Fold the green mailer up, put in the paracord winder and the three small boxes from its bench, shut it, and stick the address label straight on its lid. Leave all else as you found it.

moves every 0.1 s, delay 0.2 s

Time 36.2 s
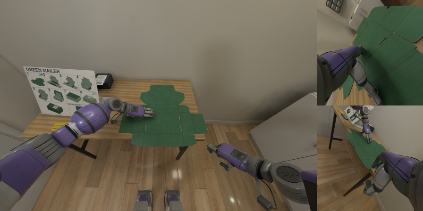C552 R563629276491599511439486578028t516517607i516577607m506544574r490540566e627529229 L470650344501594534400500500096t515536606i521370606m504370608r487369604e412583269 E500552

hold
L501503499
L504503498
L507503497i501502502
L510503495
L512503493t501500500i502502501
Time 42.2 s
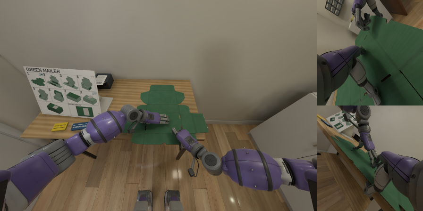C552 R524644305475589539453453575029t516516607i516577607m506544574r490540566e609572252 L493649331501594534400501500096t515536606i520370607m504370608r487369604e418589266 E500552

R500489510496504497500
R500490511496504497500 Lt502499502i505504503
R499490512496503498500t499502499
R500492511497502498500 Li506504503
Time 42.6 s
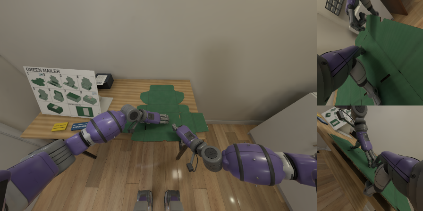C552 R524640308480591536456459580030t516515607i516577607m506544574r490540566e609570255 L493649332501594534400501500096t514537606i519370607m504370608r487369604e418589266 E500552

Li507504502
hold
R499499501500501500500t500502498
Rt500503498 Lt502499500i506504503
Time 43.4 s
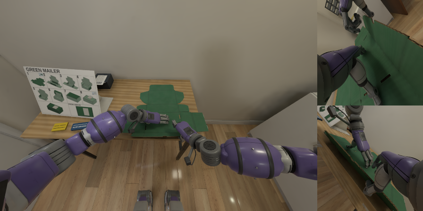C552 R525638311484593532458464583028t516517607i516577607m506544574r490540566e609569258 L493649332501594534400501499096t515537606i521370606m504370608r487369604e419589266 E500552

R499496513496502498500t499501499
R497495513496503498500
R496495513496503498500t499500499e494495517
R496496514496502498500
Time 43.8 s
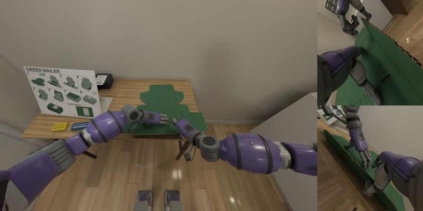C552 R525637314485594530458467585028t516517607i516577607m506544574r490540566e608568260 L493650332501594534400502499096t515537606i521370607m504370608r487369604e419589266 E500552

R496497515495502498500
R497499515495503498500
R498500515496503498500
R499501515496502498500
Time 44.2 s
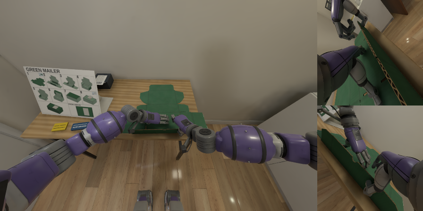C552 R524636318489596524460474588029t516517607i516577607m506544574r490540566e606566266 L493650332501594534400501499096t515537606i521370607m504370608r487369604e419589266 E500552

R500502513497502498500
R500502513498502499500 Li506505503
R500502511498502499500 Lt502499500
R500502509498501499500
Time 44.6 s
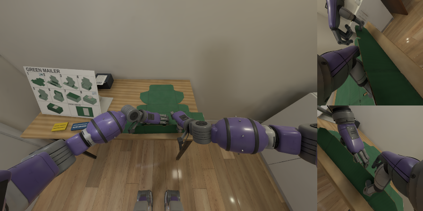C552 R523636323492598519463480591029t516517607i516577607m506544574r490540566e604566271 L493650332501594534400501499096t515537606i521370607m504370608r487369604e419589266 E500552

hold
hold
Rt498501499 L499506497
hold
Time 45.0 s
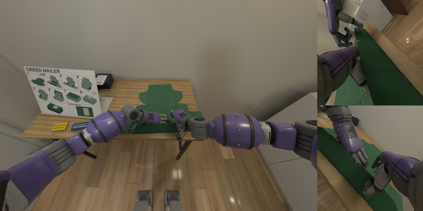C552 R523637325494599516464483592029t517516607i516577607m506544574r490540566e602565273 L493650332501594534400502499096t516537605i522370607m504370608r487369604e419589266 E500552

R501501502 Lt501500500
R503499498502500500500 Li504505503
R504497493503500501500 Lt500500501
R504498487 Lt500500501
R503501484502501501500
R502504482502501501500 Lt500499500
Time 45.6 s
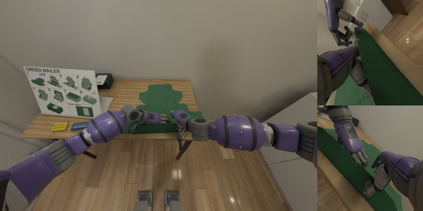C552 R524636324493598518464481591028t516517607i516577607m506544574r490540566e603565271 L493650331501594534400502499096t515537605i521370607m504370608r487369604e419589266 E500552

R501505483503500501500
R501506486e503503492 Li505505504
R501505490502500501500
R500503495t500499500
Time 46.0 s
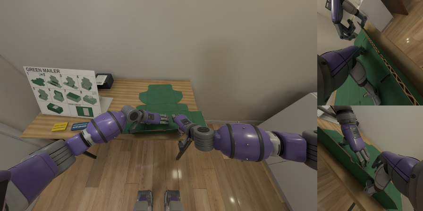C552 R525637317492597521465477591028t515518606i516577607m506544574r490540566e606567266 L493650331501594534400502499096t515537605i521370606m504370608r487369604e419589266 E500552

hold
hold
hold
R500502498501500500500t501499500
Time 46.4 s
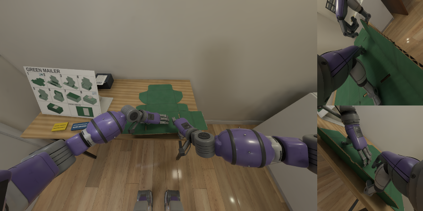C552 R525638314491597523465475590028t515517606i516577607m506544574r490540566e606568264 L493650332501594534400502499096t515537605i521370607m504370608r487369604e419589266 E500552

R501504495502500500500
R501505494502500501500 Li504505504
R501505494502500501500 Lt501500500
R500505495502500501500
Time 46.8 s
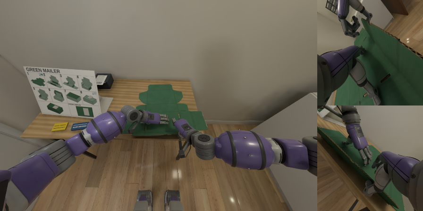C552 R525639313491596525465474590029t516516607i516577607m506544574r490540566e606569263 L493650332502594534400502499096t515537605i521370607m504370608r487369604e419589266 E500552

R500506495502500501500
R500505495502500501500
R500505495502500501500
R501503497
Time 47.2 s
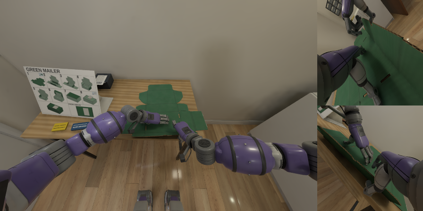C552 R525641311489596527466471589029t516516607i516577607m506544574r490540566e606571261 L493650331502594534400502499096t515537605i521370607m504370608r487369604e419589266 E500552

R500502499
Li505505503
hold
L499504499499500502500
R501499502498502499500 L499497503496498502500
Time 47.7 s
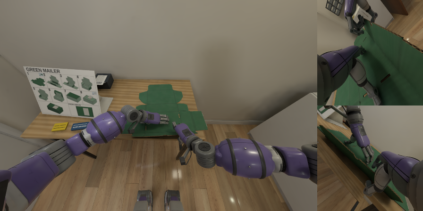C552 R525642310489595529466469589029t516516607i516577607m506544574r490540566e606572259 L493650331502594534400502499096t515537605i521370607m504370608r487369604e419589266 E500552

R501498504497503498500 L499490508492496502500
R500497504 L499490515488496501500t501500501i503504503
R500497503499501500500 L499495519485498500500t500499501i498498499
R500497502 L499500519484500500500i496496498
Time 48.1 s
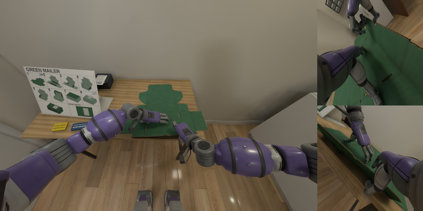C552 R525642310491596527467471590029t516516607i516577607m506544574r490540566e606572260 L493648332500596529400501496096t515537605i525374609m504370608r487369604e420588268 E500552

R500497502 L499501518486500500500i496496498
R500498502 L500505512491500500500i498498498
R500498502 L500509504i499499499
R500498501 L500511500
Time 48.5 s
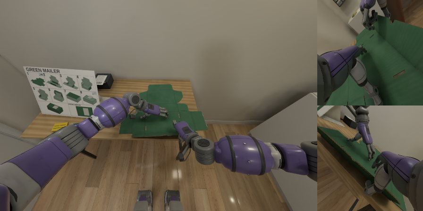C552 R525640311491596526468472591029t516516607i516577607m506544574r490540566e606571261 L492647339500600508400500494096t515536606i522371608m504370608r487369604e428584278 E500552

R500498501 L499511500
hold
L500507499
Lm499502502
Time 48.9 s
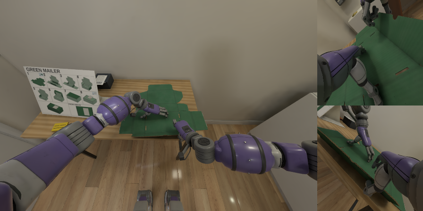C552 R525639312491596527468472591029t516516607i516577607m506544574r490540566e606571262 L493650341501600505400501495096t515536606i521370607m505369607r487369604e431584280 E500552

Lt499499502
R500500501 Li500501500
R499497506499501500500
R498494511498502499500 Lm499503503
R498493515497502499500e496494514
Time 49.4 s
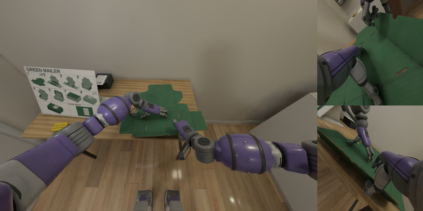C552 R525639312491596526468472591029t516516607i516577607m506544574r490540566e606571262 L493650341501600505400501495096t515537606i521370607m504368607r487369604e431584280 E500552

R499493517496502499500t500501500 Lt500499501
R500495518495503498500 Lm499504503
R500497518495503498500 L499507499499500501500
R499498517496502499500 Lt499498502m499504504
